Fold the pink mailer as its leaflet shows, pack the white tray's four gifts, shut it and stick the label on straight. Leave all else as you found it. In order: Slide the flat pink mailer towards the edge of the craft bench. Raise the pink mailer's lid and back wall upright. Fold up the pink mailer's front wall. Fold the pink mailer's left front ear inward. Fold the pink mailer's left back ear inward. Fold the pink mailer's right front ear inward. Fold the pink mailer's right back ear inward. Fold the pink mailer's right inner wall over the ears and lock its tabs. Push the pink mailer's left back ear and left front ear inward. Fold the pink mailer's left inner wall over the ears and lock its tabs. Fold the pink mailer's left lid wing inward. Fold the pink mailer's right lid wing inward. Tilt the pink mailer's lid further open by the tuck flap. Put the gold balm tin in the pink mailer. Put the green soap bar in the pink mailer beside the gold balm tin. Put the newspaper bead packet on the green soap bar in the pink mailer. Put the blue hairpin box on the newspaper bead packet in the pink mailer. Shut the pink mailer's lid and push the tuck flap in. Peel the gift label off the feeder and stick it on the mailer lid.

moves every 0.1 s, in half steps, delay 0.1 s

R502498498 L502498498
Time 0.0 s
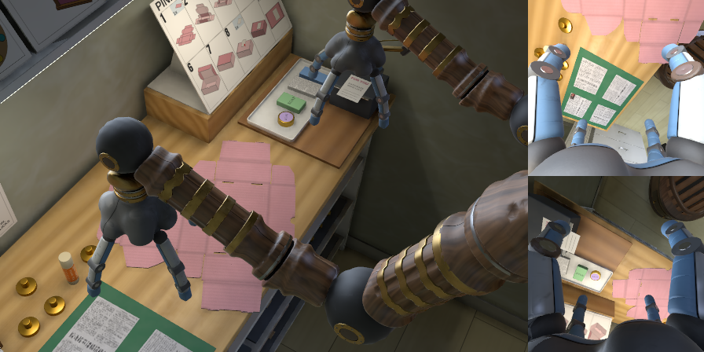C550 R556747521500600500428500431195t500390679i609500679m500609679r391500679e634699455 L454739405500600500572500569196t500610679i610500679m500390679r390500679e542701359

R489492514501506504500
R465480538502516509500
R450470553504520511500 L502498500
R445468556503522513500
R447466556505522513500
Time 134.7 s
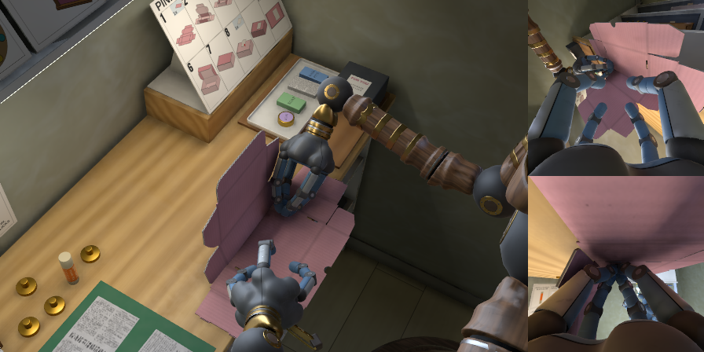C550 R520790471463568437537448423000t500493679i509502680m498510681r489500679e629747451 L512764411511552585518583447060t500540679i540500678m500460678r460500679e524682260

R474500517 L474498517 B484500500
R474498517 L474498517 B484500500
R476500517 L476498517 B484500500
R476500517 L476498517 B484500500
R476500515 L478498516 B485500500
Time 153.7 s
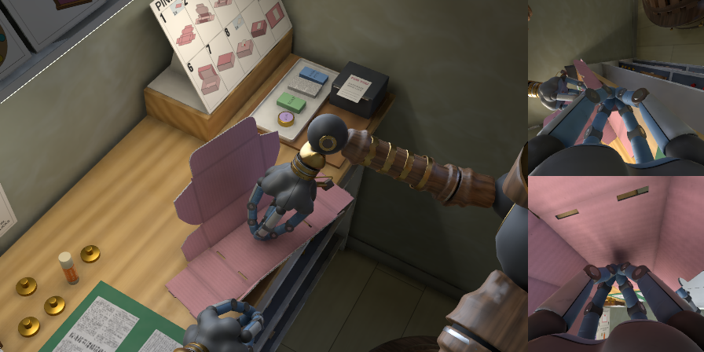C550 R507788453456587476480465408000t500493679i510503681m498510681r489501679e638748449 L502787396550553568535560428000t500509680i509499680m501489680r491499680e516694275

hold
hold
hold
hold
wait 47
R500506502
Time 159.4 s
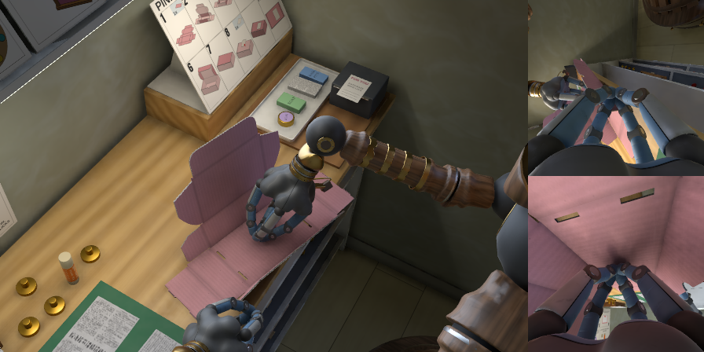C550 R507790453456587476480465409000t500494679i509503680m498510681r489501679e638748448 L501787398550553568535560428000t500509680i509499680m501489680r491499680e515695276

L487494522
Rt500524484i464497473m502462472 L482490519
L479488520
Rm502463472 L479488522e479496520
Rt500523484i465497474m502464473r533499476 L481490524e479496522
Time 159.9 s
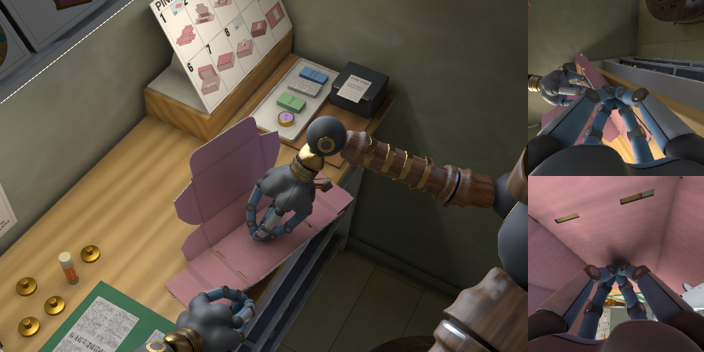C550 R507790453456586476480464409000t500494679i509503680m498510681r489501679e638748449 L497786404550553568535560428000t500509680i509499680m501489680r491499680e512696281

L484492529e481500523
L486494530e482504525
Ri464497473m502463472r534499475 L486496530e482504525
L489494541e481504531
L497492551e480504535
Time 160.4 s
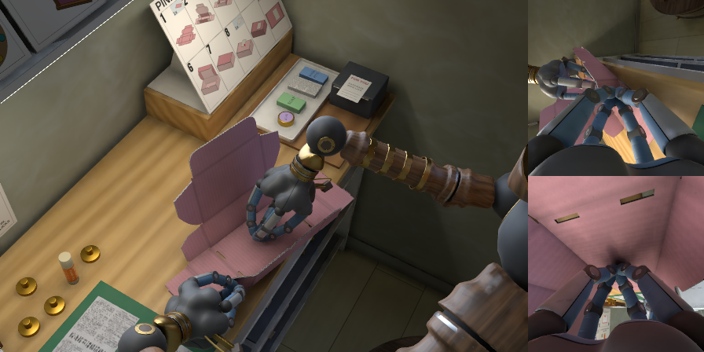C550 R507790453456586476480464409000t500494679i509503680m498510681r489501679e638748449 L492784411550553568535560428000t500509680i509499680m501489680r491499680e506696287

L512490550e484502527
L524488542e491500514
L530488531e495500505
L534488522
L535494518
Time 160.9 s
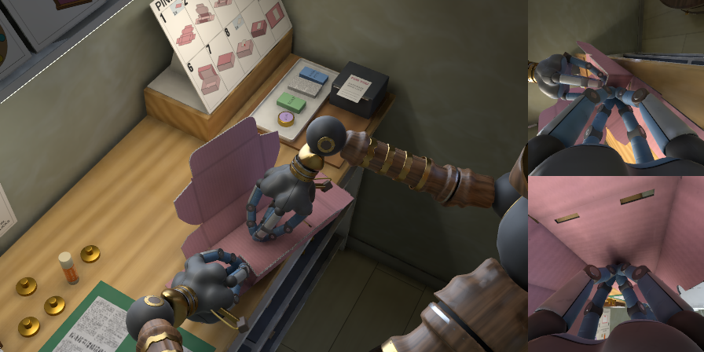C550 R507790453456586476480464409000t500494679i509503680m498510681r489501679e638748449 L495782423550553568535560428000t500509680i509499680m501489680r491499680e503696293

L534498513
L523498507
L507498504
hold
hold
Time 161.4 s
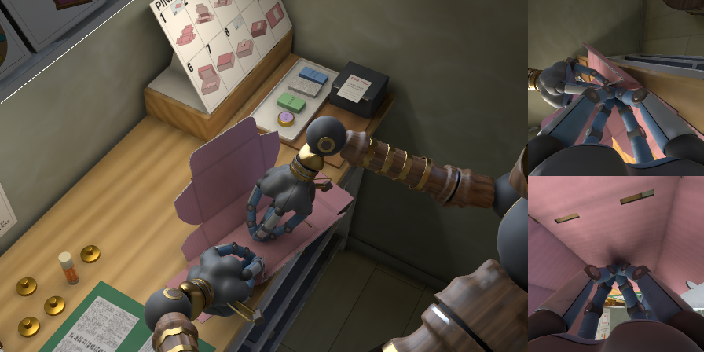C550 R507790453456586476480464409000t500494679i509503680m498510681r489501679e638748448 L501781425550553568535560428000t500509680i509499680m501489680r491499680e503696293

hold
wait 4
L476500499
L452500496e488498518
L442498492e486494519
L443498488e488496518
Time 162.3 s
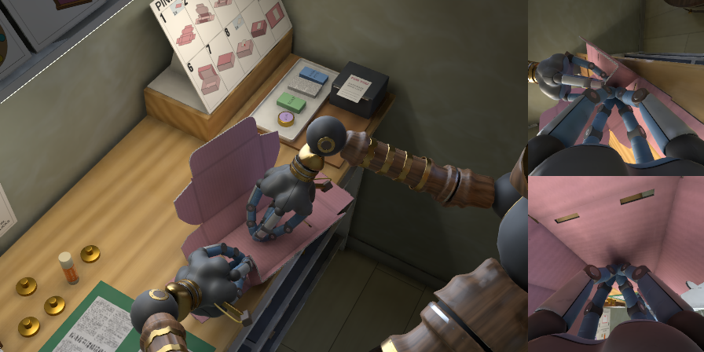C550 R507790453456586476480464409000t500494679i509503680m498510681r489501679e638748448 L494781425550553568535560428000t500509680i509499680m501489680r491499680e502696294

L446500486e490500518
L445502488e487500522
L444502494498498498500e481500533
L441504500495498493500
L439504508494498491500
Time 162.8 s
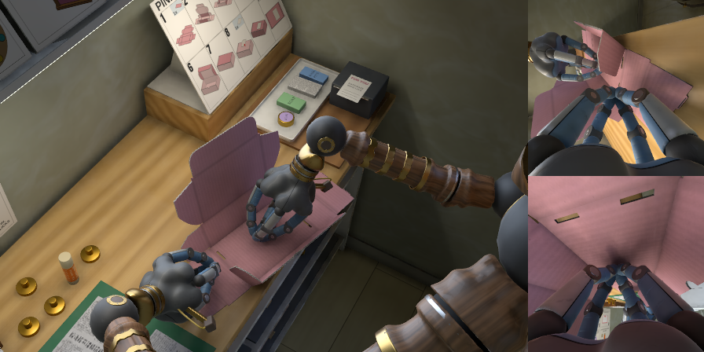C550 R507790453456586476480465409000t500494679i509503680m498510681r489501679e638748449 L478782422551553568536559428000t500509680i509499680m501489680r491499680e499695300

L440504514492496488500
L445504519492496488500e468496573
L449504526492496488500e468494581
L453506537492496490500e475498589
L456508544493498492500e481502598
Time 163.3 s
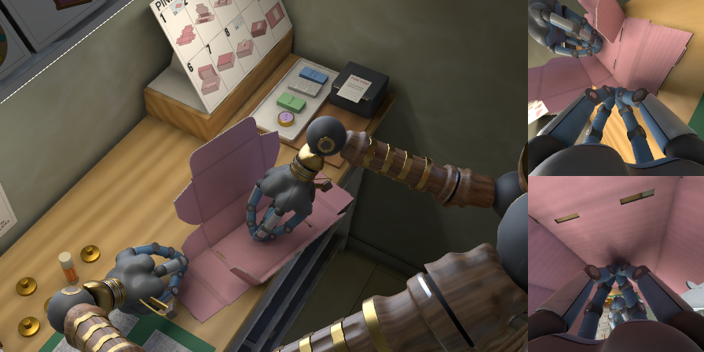C550 R507790453456586476480465409000t500494679i509503680m498510681r489501679e638748449 L461783427555551566545549425000t500509680i509499680m501489680r491499680e491695318

L460510545495498495500e486502605
L464510544497498495500
L484506546497498497500
L508506549e508514551
L529504539
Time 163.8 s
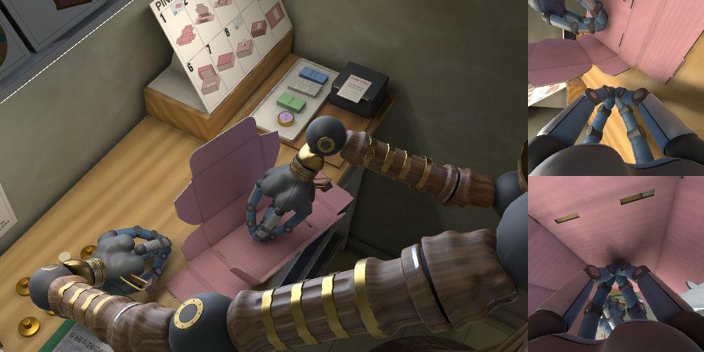C550 R507790453456586476480464409000t500494679i509503680m498510681r489501679e638748449 L453786439557550565548543424000t500509680i509499680m501489680r491499680e488696345

L543500521
L545494489
L544490464
L546488457e513504421
L549488461e513500429
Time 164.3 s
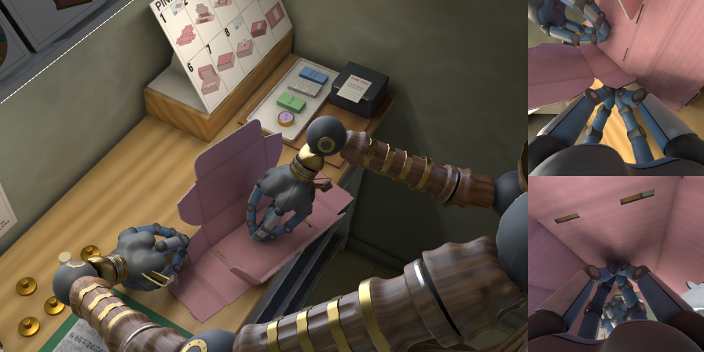C550 R507790453456586476480464409000t500494679i509503680m498510681r489501679e638748449 L464785438556551565548544424000t500509680i509499680m501489680r491499680e491699333

L554488479e512502443
L558486498e511502459
L555484518e507502479
L548486533e502502498
L540492543e498504518
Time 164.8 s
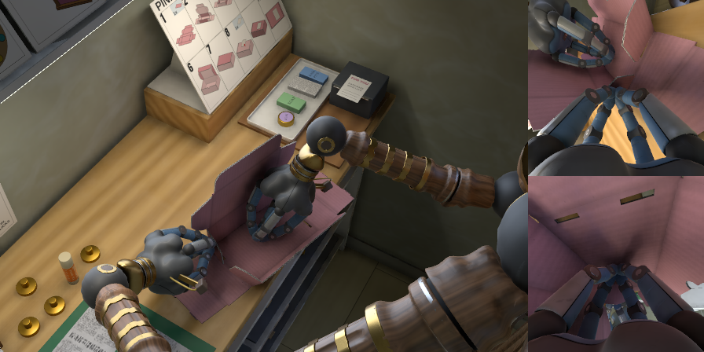C550 R507790453456586476480464409000t500494679i509503680m498510681r489501679e638748449 L478782437556551565548544424000t500509680i509499680m500489680r491499680e494699317

L530494549e496506528
L521496535e497506524
Le499502512
L509496504
hold
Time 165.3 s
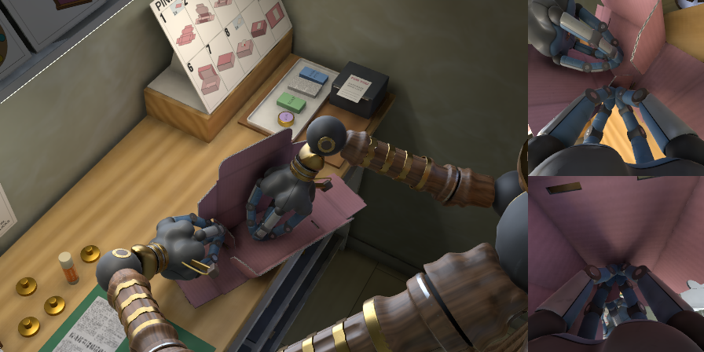C550 R507790454456586476480465409000t500494679i509503680m498510681r489501679e638748449 L482781444556551565549543424000t500509680i509499680m500489680r491499680e493699320

L508496502
L508502493
L509508486
L516508491
L523504505
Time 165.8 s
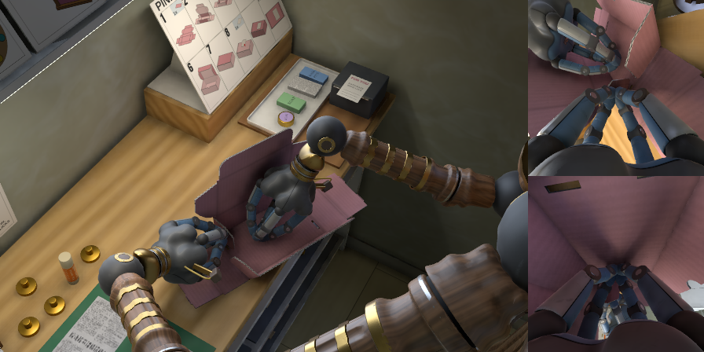C550 R507790453456586476480465409000t500494679i509503680m498510681r489501679e638748449 L483783442557551565548543424000t500509680i509499680m500489680r491499680e494700319

L527502518
L526500524e497502514
L519500528e494500519
L510498522e494500519
L502490502498498502500
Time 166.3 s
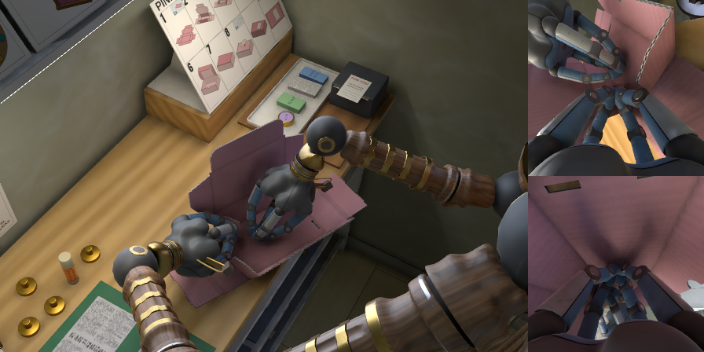C550 R507790453456586476480465409000t500494679i509503680m498510681r489501679e638748449 L489783447557551565548544424000t500509680i509499680m500489680r491499680e495701320

L496480481497498505500
L496474472496498507500
L501472476494498507500
L507470479492498509500
R502504498 L510468482492496509500e482452470
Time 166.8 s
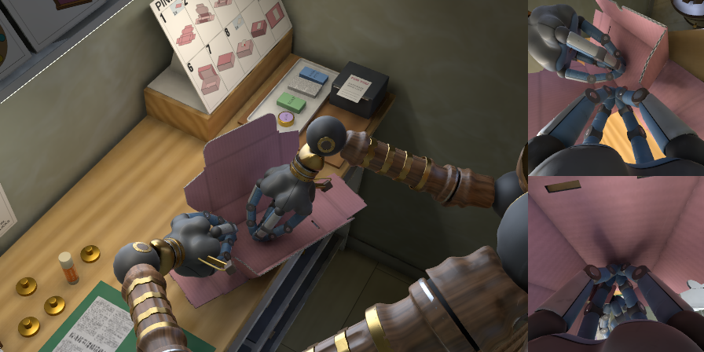C550 R507790453456586476480465409000t500494679i509503680m498510681r489501679e638748449 L488778442553556564547543423000t500509680i509499680m501489680r491499680e493696313

R509484498498502498500 L514466484492496510500e480446471
R517458497496504499500 L515464485490496510500
R529442500488510498500 L517472489490498510500
R538442506480518496500 L517482495492498510500
R543450511477522495500 L518492502492496510500
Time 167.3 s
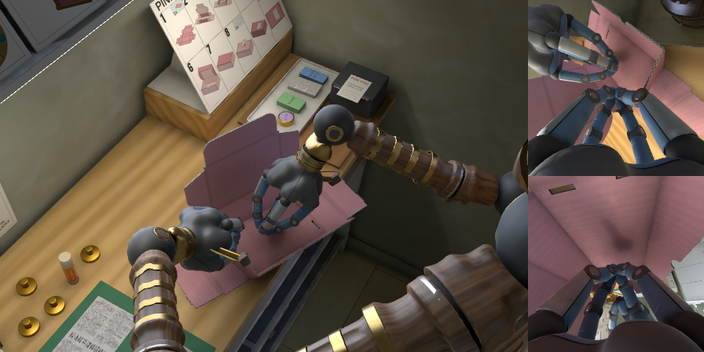C550 R511780453456586473474459412000t500494679i509503680m498510681r489501679e639748449 L491770438544567560546541421000t500509680i509499680m501489680r491499680e488681305

R547456510477522495500 L518494504492496510500
R549464510475522495500 L518496504492498510500
R549476510475522495500 L518498504492498510500
R548488506475522495500 L519500506492496510500e471446533
R549494502474522497500 L521500508492496510500e471442541
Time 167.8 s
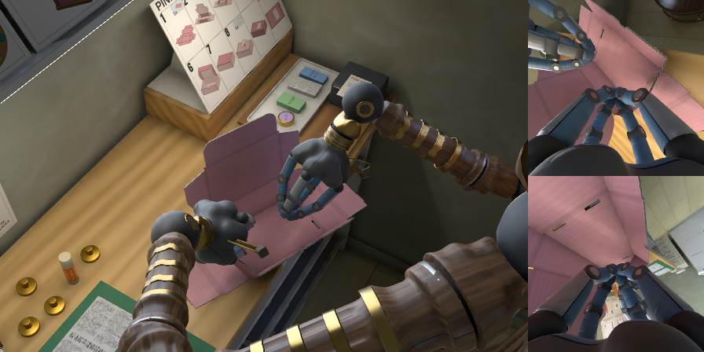C550 R523771455453581465454443431000t500494679i509503680m498510681r489501679e650748453 L495770439535575556545539420000t500509680i509499680m501489680r491499680e482669308

R549496498476522497500 L522504513492496510500
R550496496477522495500 L525510516492496510500
R550498494477520495500 L527516516492498509500
R550498494476520497500 L525516516492498509500e485484550
R552498495474522497500e568486506 L524516513492496509500e495508532
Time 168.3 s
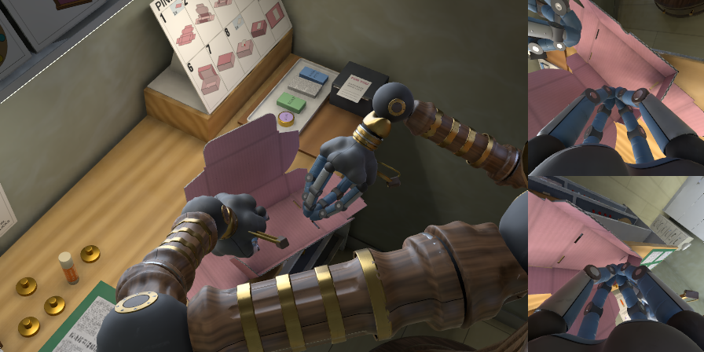C550 R536770453448574458440433457000t500494679i509503680m498510681r489501679e667746455 L501773442526582551544537418000t500509680i509499680m501489680r491499680e475655321

R552498495475522495500 L521514515492496509500e499518524
R550498494476522497500 L517514514494498507500
R548500494476522497500 L517518514497498505500
R546500495477522495500 L516520512
R547504498477522495500 L514522511497500503500
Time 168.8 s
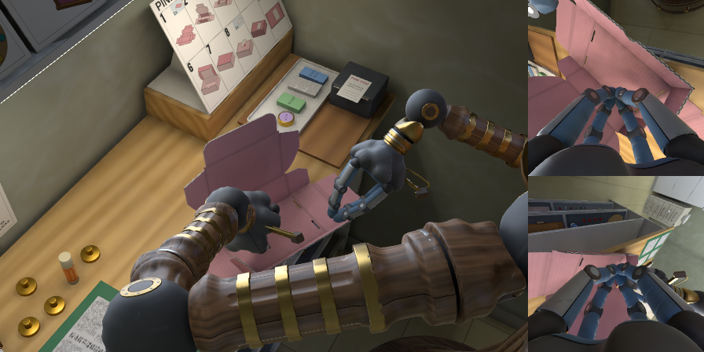C550 R550769451441566454430429487000t500494679i509503680m498510681r489501679e687741455 L505778446520586547544535417000t500509680i509499680m501489680r491499680e474659328

R551510499476522497500 L512524509497500503500
R555518499476522497500 L512524509497498503500
R553528499476522497500 L512524509497498503500
R547534498476520497500 L510524508
R535538499477520495500 L507524506e503518515
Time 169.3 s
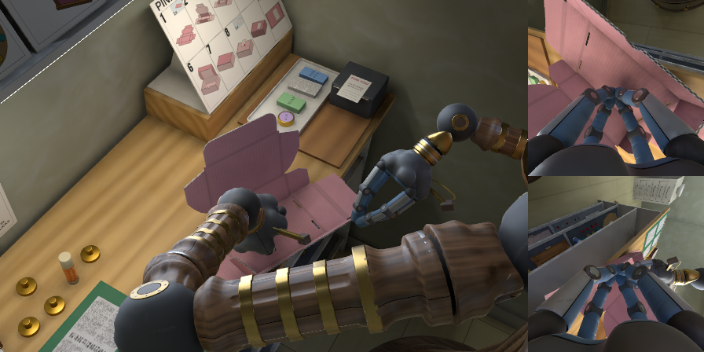C550 R563774451433558454428433519000t500494679i509503680m498510681r489501679e705732447 L508785449518587545543534417000t500509680i509499680m501489680r491499680e476666332

R523542499478520495500 L504524501500500502500e504514511
R510552500484516497500 L502518498
R503558503488512498500 L502512498
R500538502 L502510498
R500512502498502500500
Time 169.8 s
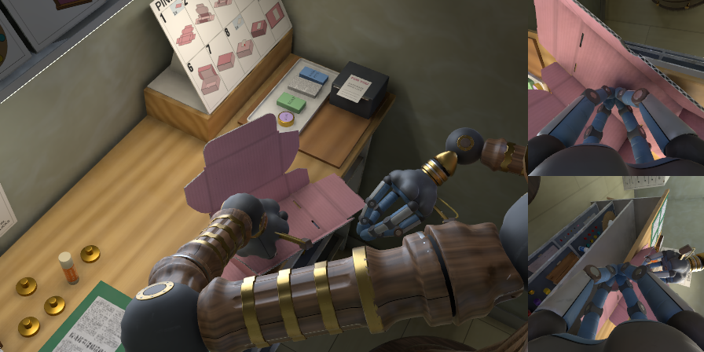C550 R567787451428553455430440540000t500494679i509503680m498510681r489501679e710729441 L509789449517588545543535417000t500508679i509498680m501488680r491498680e477670334

hold
hold
hold
R502498500
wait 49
R491500512
